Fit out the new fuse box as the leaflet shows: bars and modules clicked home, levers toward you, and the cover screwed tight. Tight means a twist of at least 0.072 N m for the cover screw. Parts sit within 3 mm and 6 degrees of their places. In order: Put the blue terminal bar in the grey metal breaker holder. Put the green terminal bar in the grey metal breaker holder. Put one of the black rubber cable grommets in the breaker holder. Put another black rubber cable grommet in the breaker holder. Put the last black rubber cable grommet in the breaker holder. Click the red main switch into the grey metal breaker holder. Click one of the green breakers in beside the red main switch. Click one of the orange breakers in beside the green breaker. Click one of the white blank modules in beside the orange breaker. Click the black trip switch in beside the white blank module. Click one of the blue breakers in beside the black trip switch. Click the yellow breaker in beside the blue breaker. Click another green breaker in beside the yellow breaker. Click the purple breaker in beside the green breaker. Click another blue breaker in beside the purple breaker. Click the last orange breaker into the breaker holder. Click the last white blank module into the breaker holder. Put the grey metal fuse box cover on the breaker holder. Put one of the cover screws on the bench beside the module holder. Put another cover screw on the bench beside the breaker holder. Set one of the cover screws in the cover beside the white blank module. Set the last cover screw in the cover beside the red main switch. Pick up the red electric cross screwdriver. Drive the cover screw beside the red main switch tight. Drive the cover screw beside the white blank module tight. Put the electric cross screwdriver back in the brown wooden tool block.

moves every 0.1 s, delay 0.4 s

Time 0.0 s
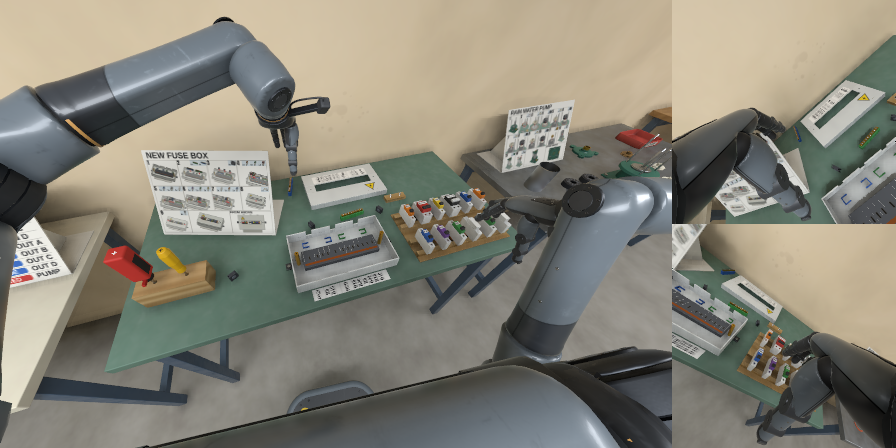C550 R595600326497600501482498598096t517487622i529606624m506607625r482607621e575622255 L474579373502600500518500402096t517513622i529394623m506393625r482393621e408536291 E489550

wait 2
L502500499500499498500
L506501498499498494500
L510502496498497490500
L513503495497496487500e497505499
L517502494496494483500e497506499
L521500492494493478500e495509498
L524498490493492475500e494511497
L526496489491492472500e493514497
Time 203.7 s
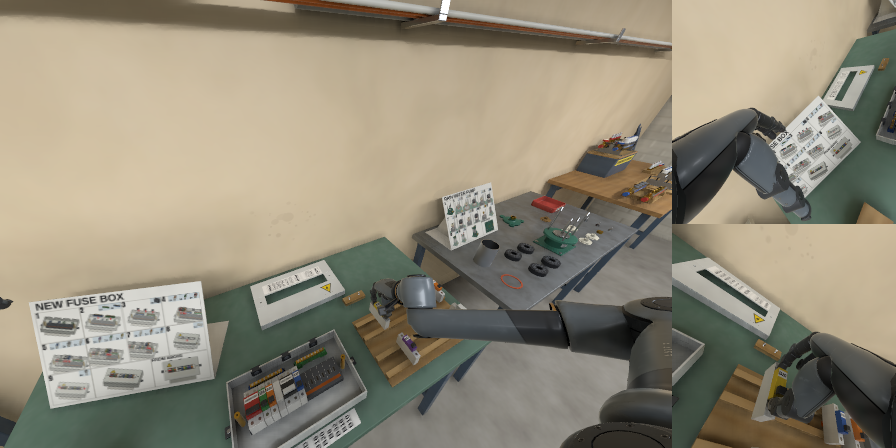C535 R534654357497600502469498595024t516517623i526572625m506545564r486542556e612573289 L365577291502600500499500400096t517513622i529394623m506393625r482393621e380573191 E486534

R460498470e481522511
R461503470
R463509469
R465513469
R465513468e472528504
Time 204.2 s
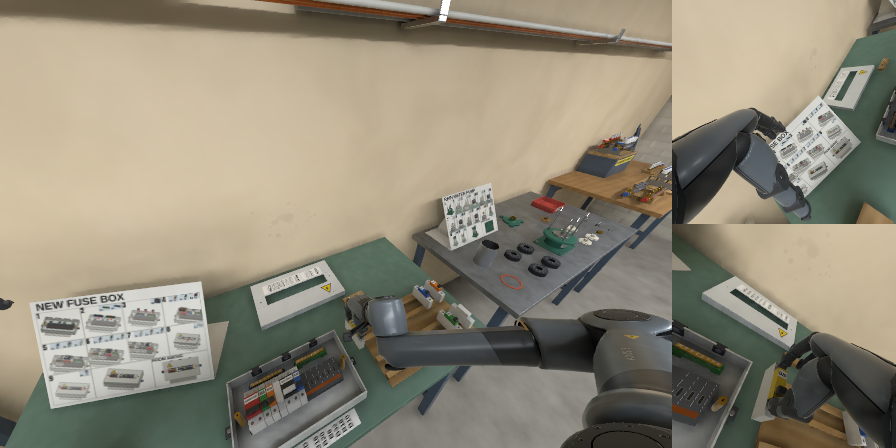C535 R512652341497600501469498595024t516517623i526572625m506545564r486542556e605585293 L365577291502600500499500400096t517513622i529394623m506393625r482393621e380573191 E486534

R465514470
R465514475
R470513482
R478512488
R486509493t505522496m500500499
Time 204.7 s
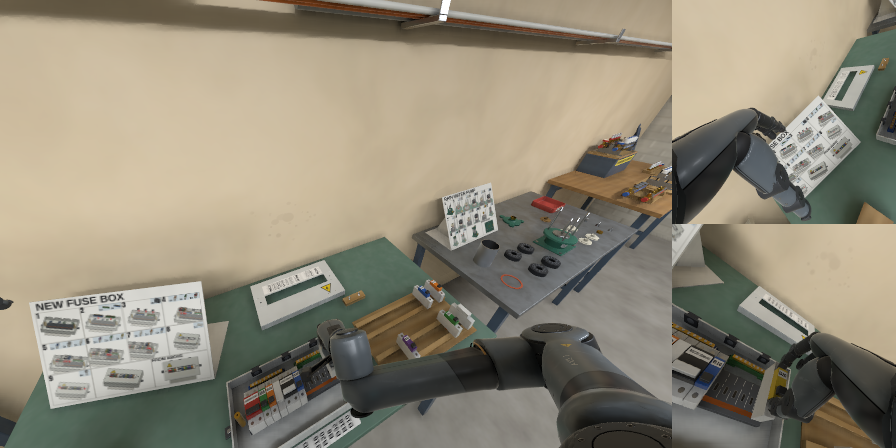C535 R493659324497600501469498595024t516517623i526572625m506545564r486542556e590600295 L365576291502600500499500400096t517513622i529394623m506393625r482393621e380573191 E486534

R493506495
R497504498
R499501499
hold
hold
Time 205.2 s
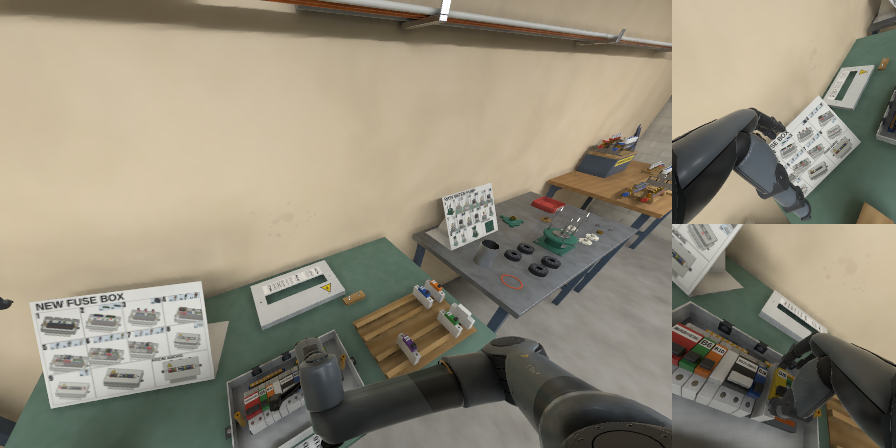C535 R483664318497600501469498595024t516517624i526572625m506545564r486542556e580608295 L365577291502600500499500400096t517513622i529394623m506393625r482393621e381573191 E486534

hold
R499501500499501500500e498498503
R499503500
R499503501
R500504500
R500504500
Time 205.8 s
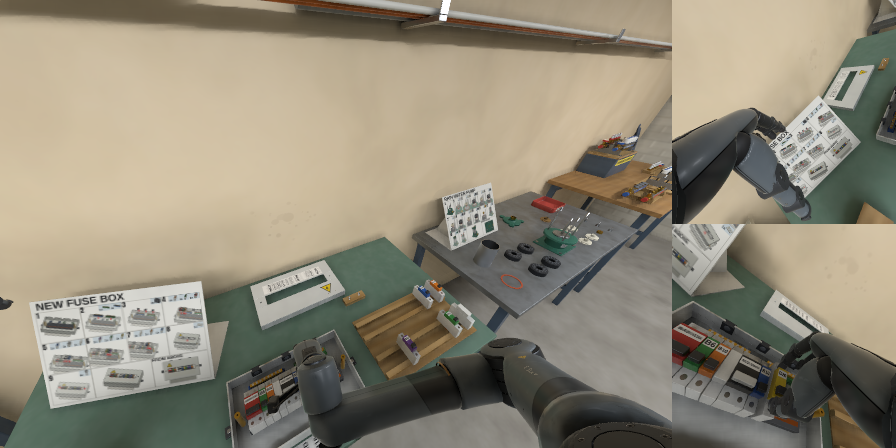C535 R482665318497600501469499595024t516517624i526572625m506545563r486542556e579608295 L365577291502600500499500400096t517513622i529394623m506393625r482393621e380573191 E486534

R500504500
R500503500
R500503500
hold
hold
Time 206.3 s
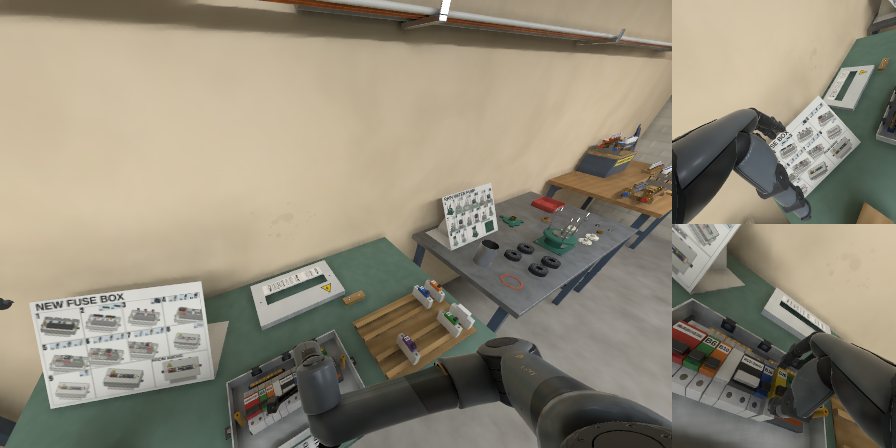C535 R482667318497600500470499595024t517517624i526572625m506545563r486542556e579608295 L365577291502600500499500400096t517513622i529394623m506393625r482393621e381573191 E486534

hold
R501501500
R501503500
R500504500
R500504499
R500503499
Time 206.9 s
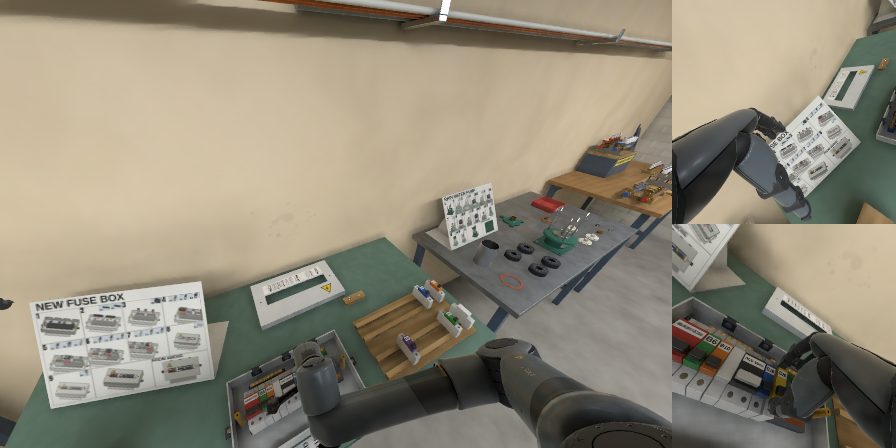C535 R482668318497600500470499595024t517517624i526572625m506545563r486542556e579609295 L365577291502600500499500400096t517513622i529394623m506393625r482393621e381573191 E486534

R501504500
R501506500
R502506500
R502507500
R502508500
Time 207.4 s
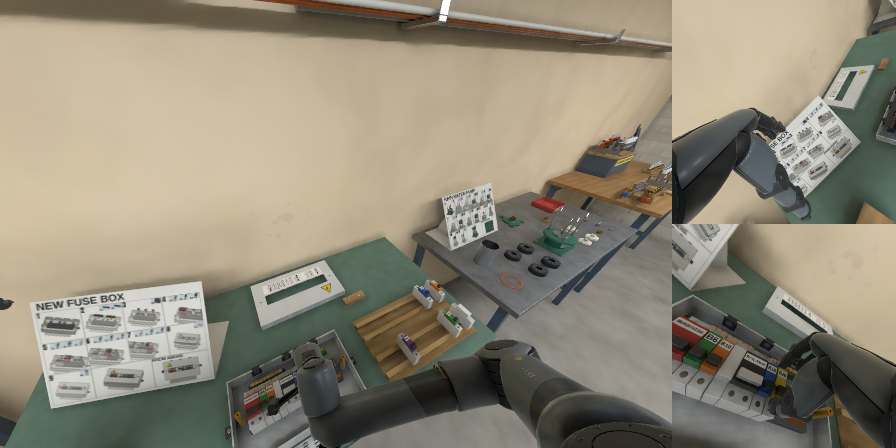C534 R481670318497600501470499595024t517517624i526572625m506545563r486542556e578609294 L365577291502600500499500400096t517513622i529394623m506393625r482393621e381573191 E486534

R502509500
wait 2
R502507500t503517497i498484496r500501500
R502506500t503514498i499487498
R502504500t503511498i499489498
R502503500t503510499i499491499
R501502500t503508499i499492499
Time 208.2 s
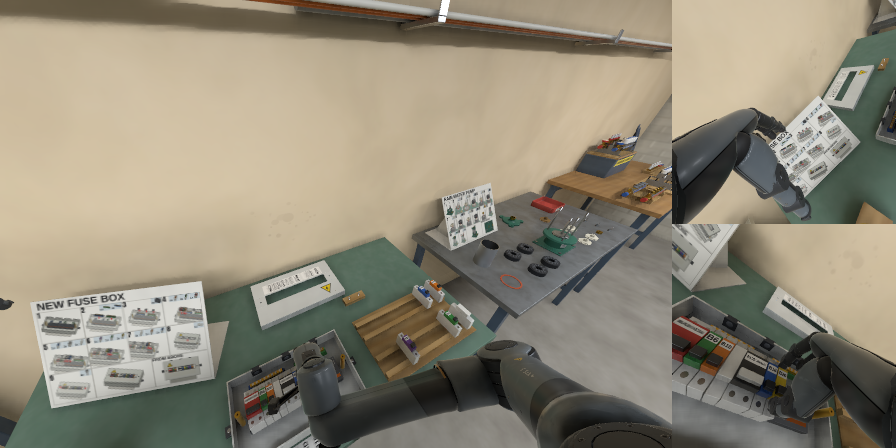C534 R481670319497600500470499595025t517517624i526572625m506545563r486543556e578609295 L365577291502600500499500400096t517513622i529394623m506393625r482393621e380573192 E486534

R501500500t502508499i499493499
R501499500t502507499
R501498500i499493499m500500501r500499501
R501497500
R501496500t501506500i499494499m500500502
R501496500r500500501
hold
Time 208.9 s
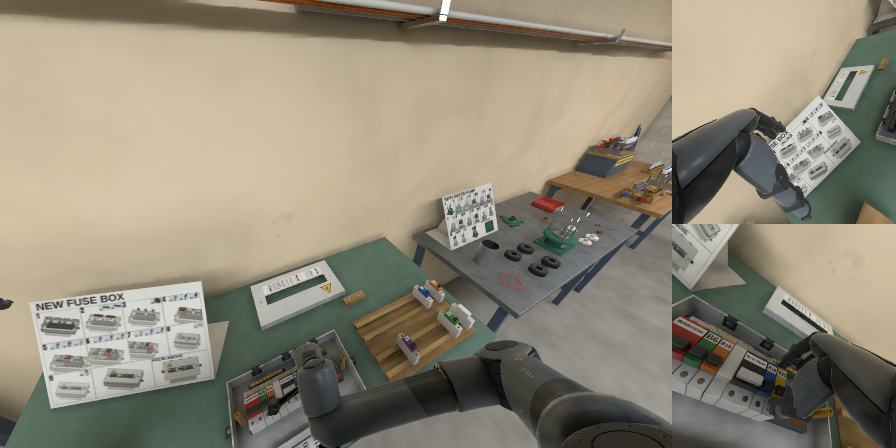C535 R482669318497600500470499595026t517516624i526573625m506545563r486543556e579609294 L365577291502600500499500400096t517513622i529394623m506393625r482393621e381573191 E486534

Rt501506499m500500501r500500501
hold
Rt500504499i499495499
Rt500502500i500498500
R500497500t500499500i500501500m500500499
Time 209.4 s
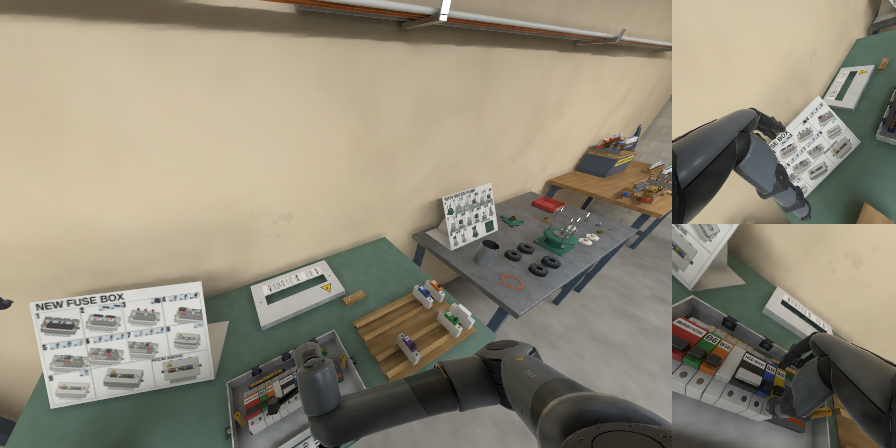C535 R482669318497600500470499595026t518516624i526573625m506545566r487542558e579609294 L365577291502600500499500400096t517513622i529394623m506393625r482393621e381573191 E486534

R500492499t500499500i500501500
R502486500t500498500i500502500e503495505
R510482504t500497500i500503500m500500501e511489505
R520481508500499500500t500493500i501508500m500499505r500499504e521485503
R534486512t500496500m500499507r500498506e533480498
R545493515t499498500m500499507r500498506e540475493
R549496518r500499504e542471489
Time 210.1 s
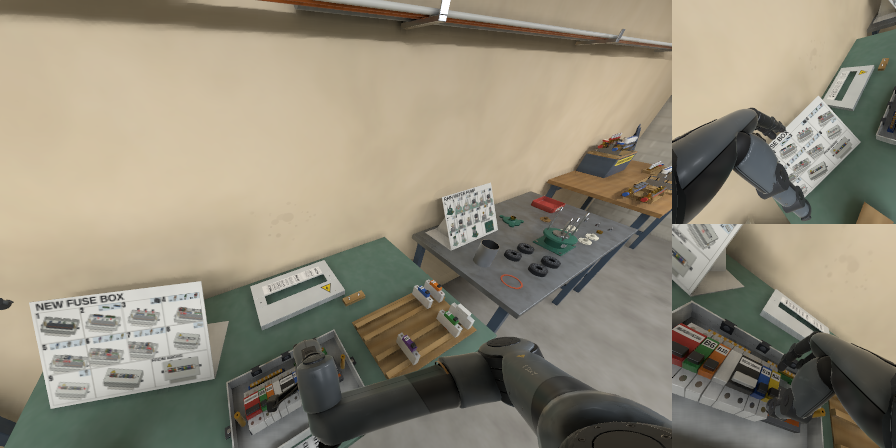C534 R483663319497600501470499595030t518514624i526576626m506545565r487542558e581607296 L365577291502600500499500400096t517513622i529394623m506393625r482393621e381573191 E486534

R549499518m500500503r500500503e539469487
R549500518e536467486
R549500518e532465485
R548500518e528465485
R548500519e523465485
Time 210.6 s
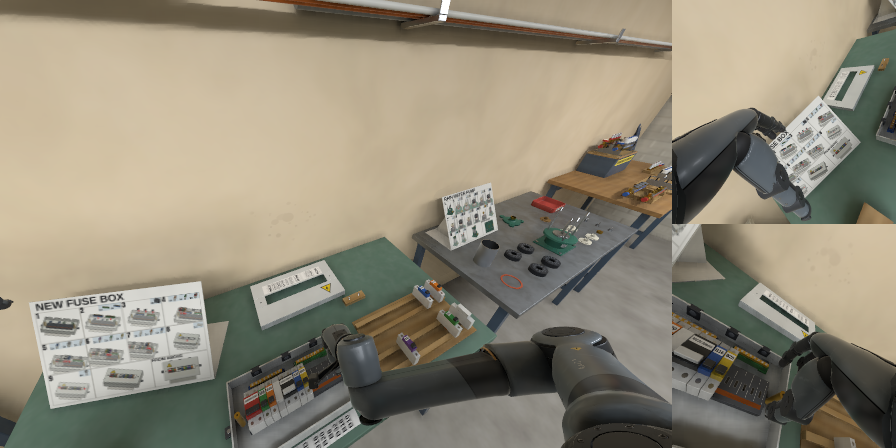C535 R505659327497600501469498595036t517510624i527582625m506543574r487540566e601593292 L365576291502600500499500400096t517513622i529394623m506393625r482393621e380573191 E486534

R549500518e520466485
R549500518e517467486
R548501517e513470486
R547500517e510472487
R548499518e508474488
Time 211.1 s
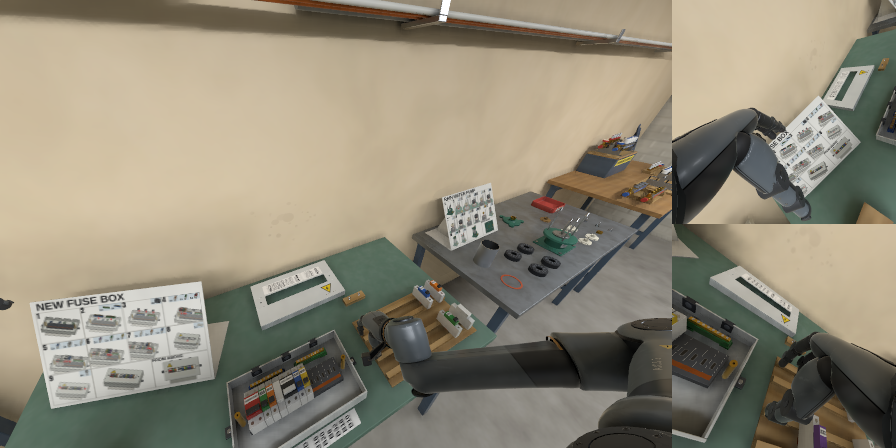C534 R532659337497600501469498595036t517510624i527582625m506543575r487540567e615574284 L365577291502600500499500400096t517513622i529394623m506393625r482393621e380573191 E486534

R549500518e506478490
R550499518e504480491
R550500518e503483493
R549500518
R549501517
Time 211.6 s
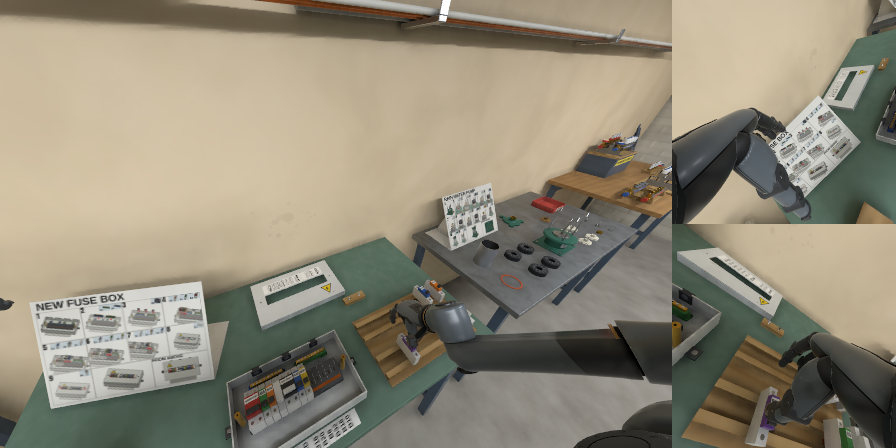C534 R558659347497600501469499595036t517510624i527582625m506543575r487540567e620559277 L365576291502600500499500400096t517513622i529394623m506393625r482393621e380573191 E486534

R549501517
R548501518
R543505516
R536510513
R524514509
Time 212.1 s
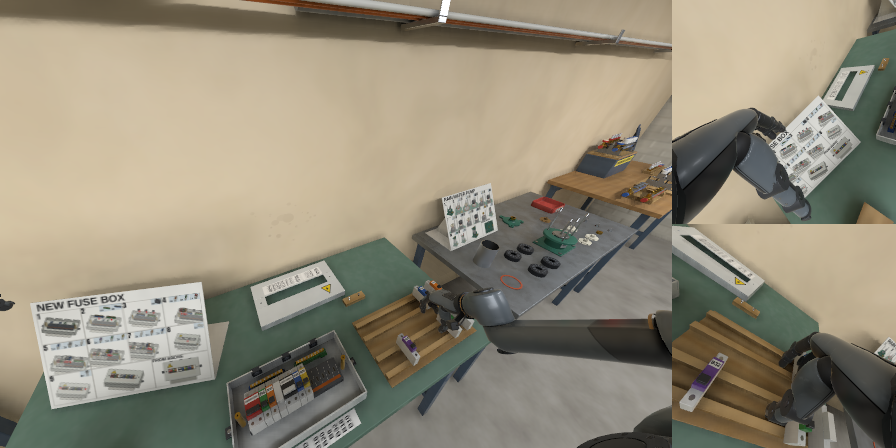C534 R584660356497600500469499595036t517510624i527582625m506543575r487540567e621554274 L365577291502600500499500400096t517513622i529394623m506393625r482393621e381573191 E486534

R513514506
R505514503
R501514501
R500512500
R500510500
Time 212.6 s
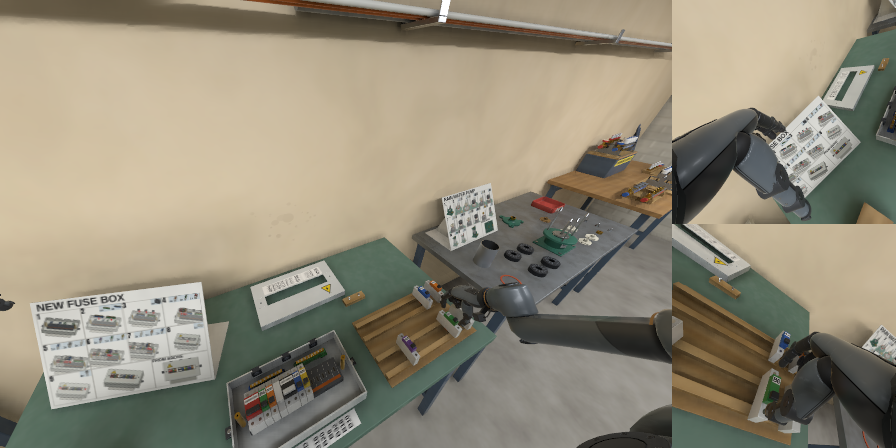C535 R600665362497600500469499595036t517510624i527582625m506543575r487540567e621559276 L365577291502600500499500400096t517513622i529394623m506393625r482393621e380573191 E486534

hold
R500502500
hold
hold
Rt500504500i500496500
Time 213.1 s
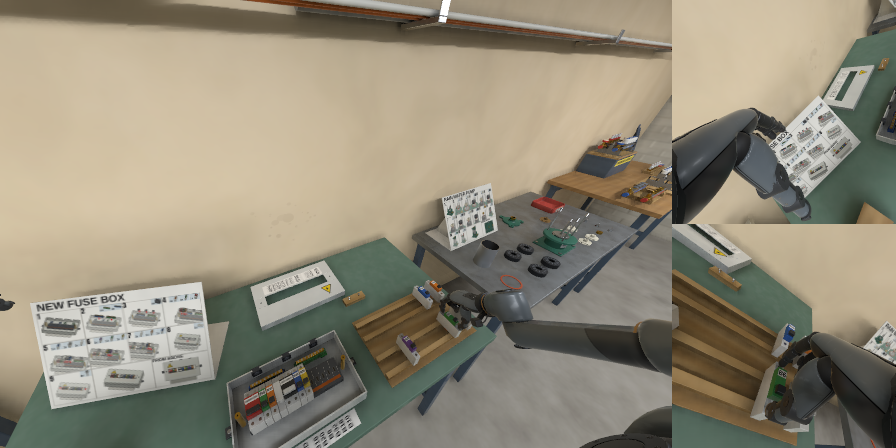C535 R601671363497600501469499595036t517510624i527582625m506543575r487540567e620565276 L365577291502600500499500400096t517513622i529394623m506393625r482393621e381573191 E486534

hold
hold
Rt500503500i499495500
Rt500503500i499494500
Rt500503500
Rt500504500i499493500
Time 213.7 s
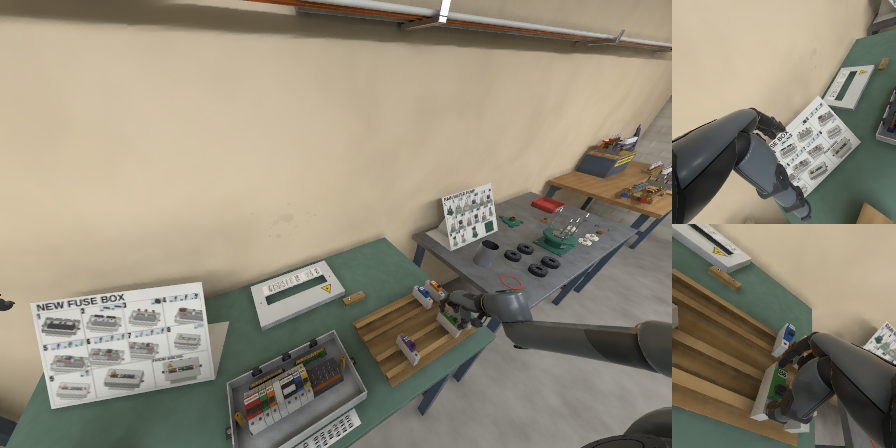C535 R601671363497600501469498595032t517513624i527580625m506543575r487540567e621565276 L365577291502600500499500400096t517513622i529394623m506393625r482393621e381573191 E486534

Rt500504500i499492500
Rt500499500i500495500
Rt500507499i499491498m500500499r500500499
Rt502516497i499484495m500500497r500500497
Rt502524495i498479493
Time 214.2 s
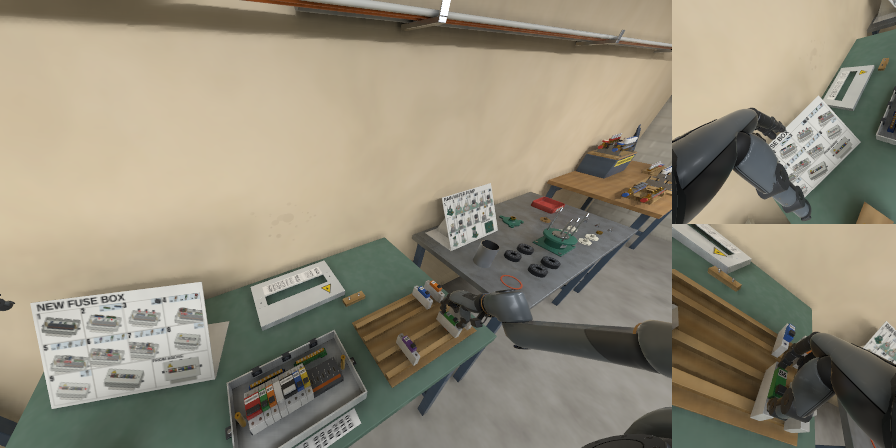C534 R601670363497600501469498595026t517516624i526575626m506543575r487540567e621565276 L365577291502600500499500400096t517513622i529394623m506393625r482393621e381573191 E486534

Rm500500497r500500497
R500500500t503523495i498479494m500500497r500500497
Rm500500497r500500497
Rm500500497r500500497
hold
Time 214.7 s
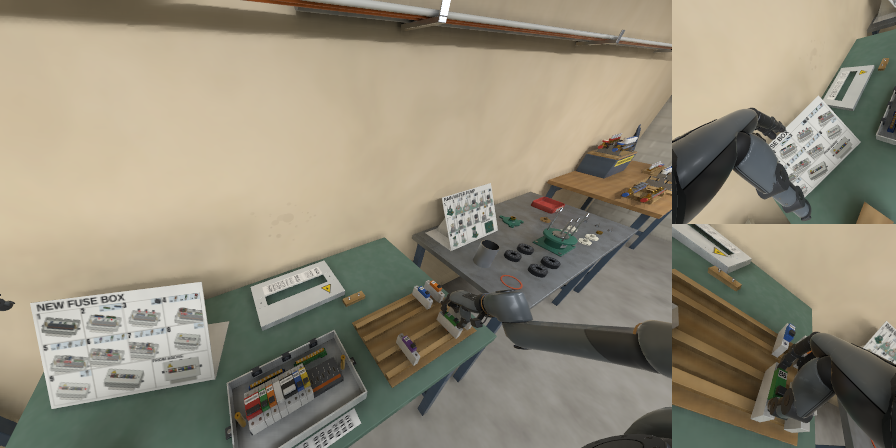C534 R601671362497600501469498595024t515517623i526572625m506543572r487540564e621565276 L365577291502600500499500400096t517513622i529394623m506393625r482393621e381573191 E486534

R500497500t505522496m500500497r500501497
R500491500
R499480500i498478494m500500497r500501498
R496467498
R488462494t505523495m500501498r500501499
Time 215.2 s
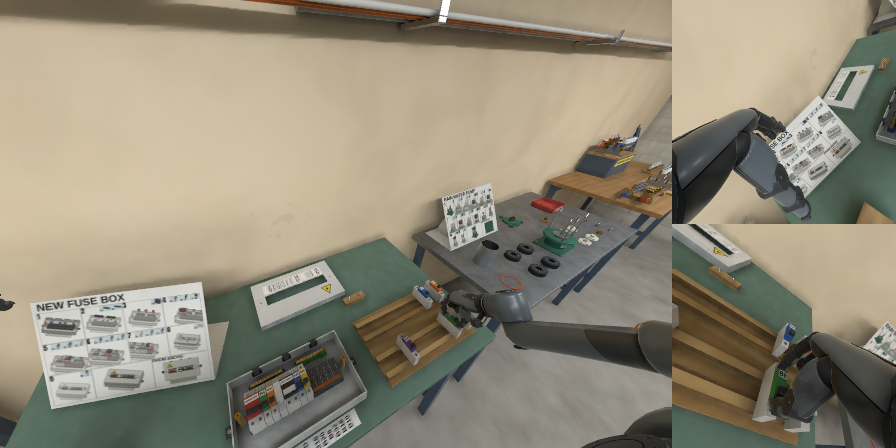C535 R601671362497600501469499595023t514518623i526572625m506544568r487541560e621565276 L365577291502600500499500400096t517513622i529394623m506393625r482393621e381573191 E486534

R476467489
R466476484
R460483480
R456487479
R454489480
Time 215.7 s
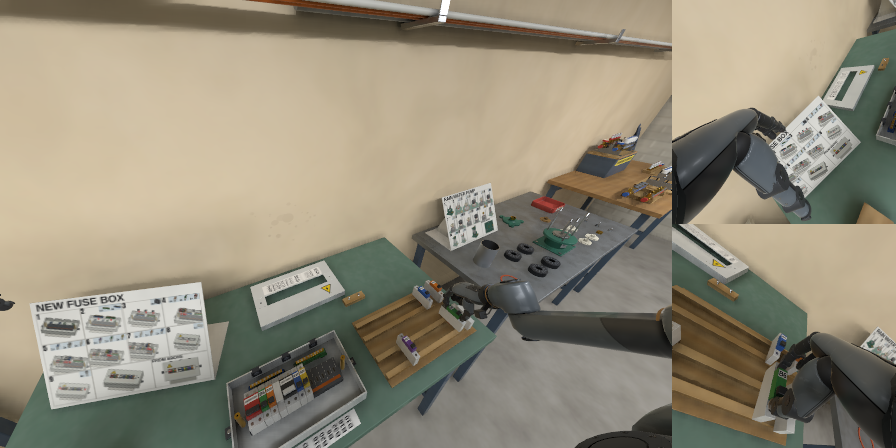C535 R597657361497600501469498595024t515517624i526572625m506544564r487542557e621550274 L365577291502600500499500400096t517513622i529394623m506393625r482393621e380573191 E486534

R453493481
R452497482
R451499482
R451500482500499500500e497517512
R451502483e496522515
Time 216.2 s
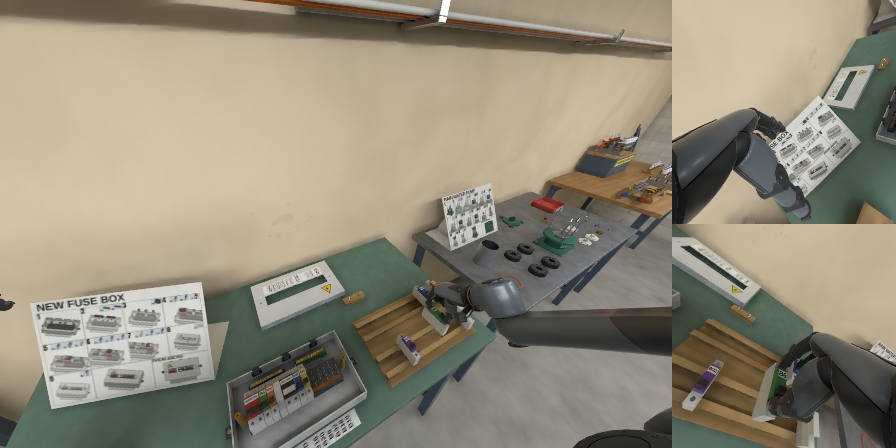C535 R575649351497600501469498595024t516518623i526572625m506545564r486542557e621545272 L365577291502600500499500400096t517513622i529394623m506393625r482393621e381573191 E486534

R450504484e495529517
R451506484e492534519
R451506485e489537520
R450505485e485539522
R451505484e481540522
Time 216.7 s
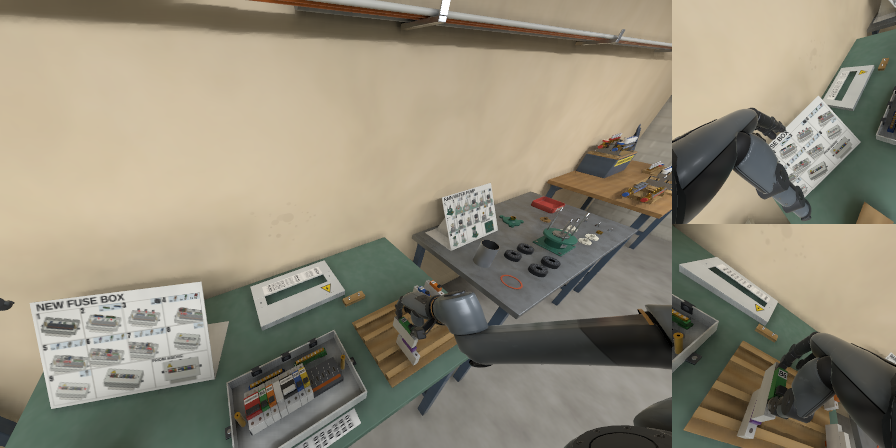C535 R548649341497600501468498595024t516518623i526572625m506545564r486542557e620556279 L365577291502600500499500400096t517513622i529394623m506393625r482393621e380573191 E486534

R452506484e476540521
R452508484e472541520
R452512484e467541518
R453515484e464540515
R455516485e462536512
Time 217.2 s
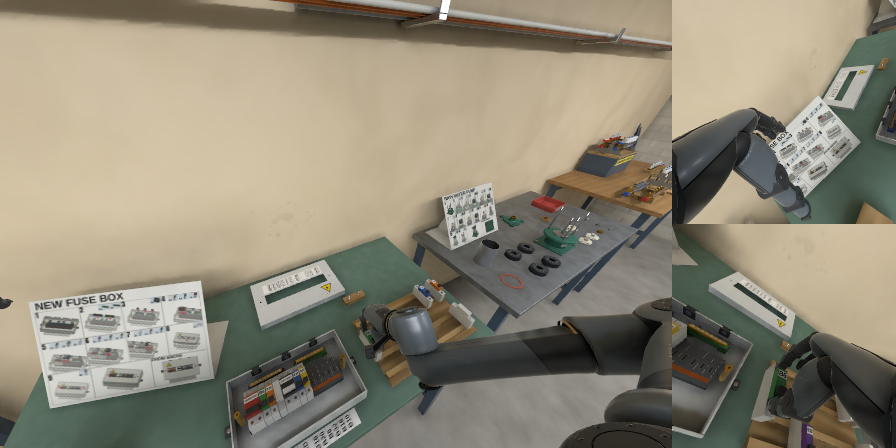C535 R522651333497600501468499595024t516518623i526572625m506545564r486542557e611575290 L365576291502600500499500400096t517513622i529394623m506393625r482393621e380572191 E486534

R459517485e463532509
R465515487t506523495e468525505
R474513489500501500500e475519502
R483510492e483512501
R491507495
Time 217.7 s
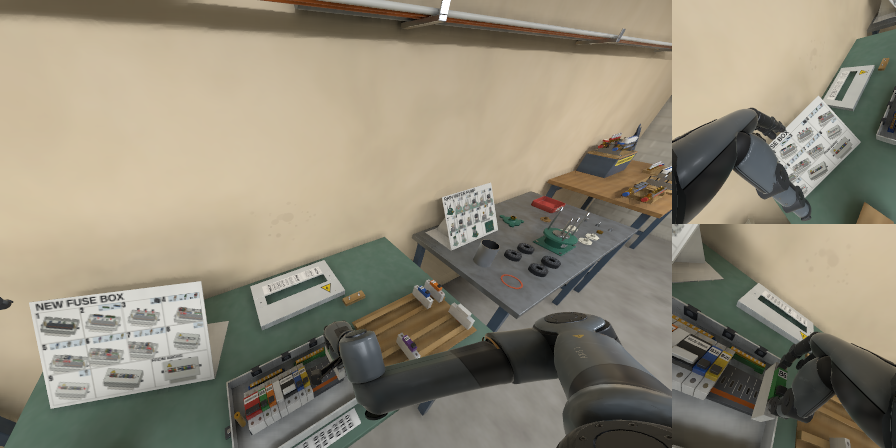C535 R497659324498600501468499595024t516518623i526572625m506545564r486542557e592596298 L365576291502600500499500400096t517513622i529394623m506393625r482393621e380573191 E486534

R496503498
hold
Rt503522495
hold
hold
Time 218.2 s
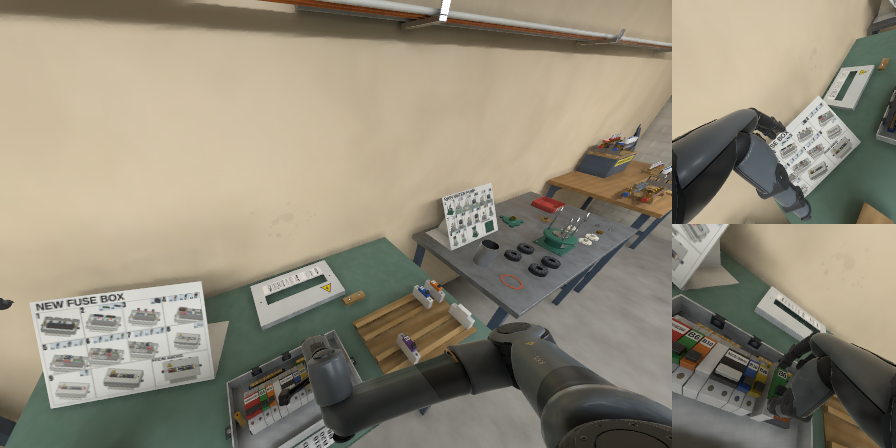C535 R487665320498600501469499595024t517518624i526572625m506545564r486542557e583603298 L365577291502600500499500400096t517513622i529394623m506393625r482393621e381573191 E486534

R499501500500499501500
R499502500501498502500
R499503500
R499504500500499501500
R499504500
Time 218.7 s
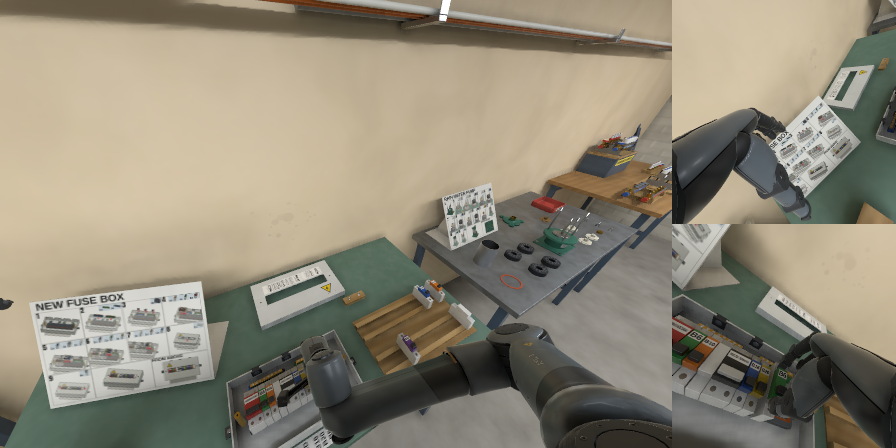C535 R486665320498600501469499595024t517518624i526572625m506545564r486542557e583603298 L365577291502600500499500400096t517513622i529394623m506393625r482393621e381573191 E486534

R500504500
R500503499
R500503499
hold
hold
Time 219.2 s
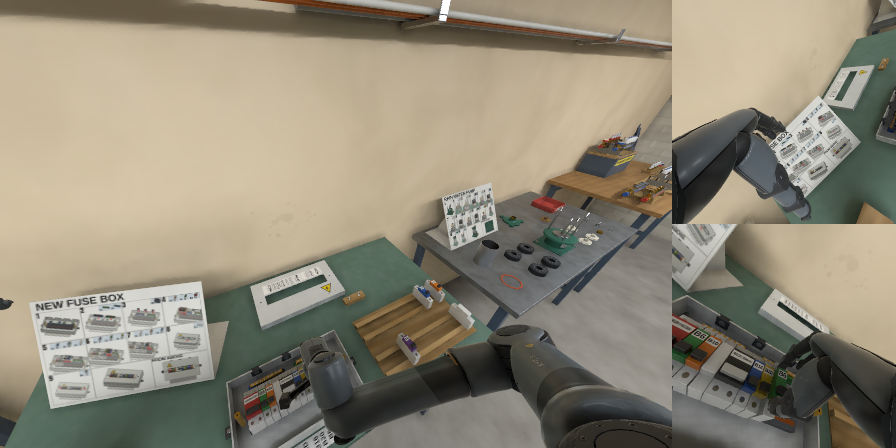C535 R486667320496600501467498594024t517518624i526572625m506545564r486542557e583603298 L365577291502600500499500400096t517513622i529394623m506393625r482393621e380573191 E486534

hold
R500501500
R500503500
R500504500
R500503500
R500503500
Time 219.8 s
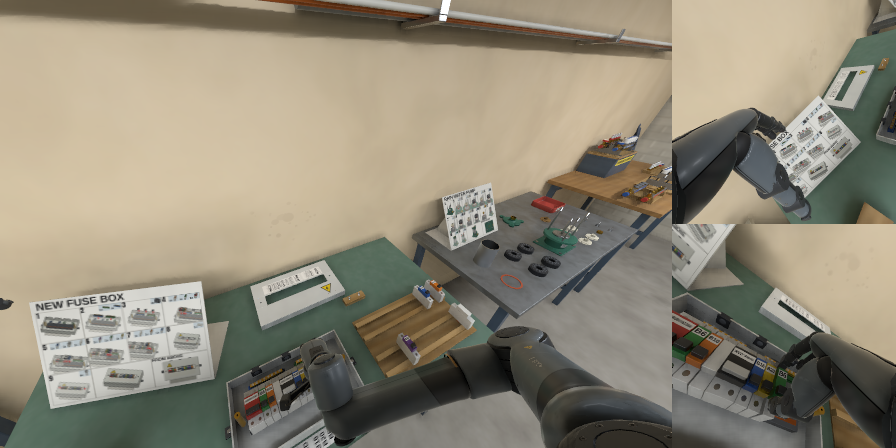C535 R486668320495600501467498594024t517518624i526572625m506545564r486542557e583604297 L365577291502600500499500400096t517513622i529394623m506393625r482393621e381573191 E486534

R501504500
R501505500
R502506500
R502507500
R502508500
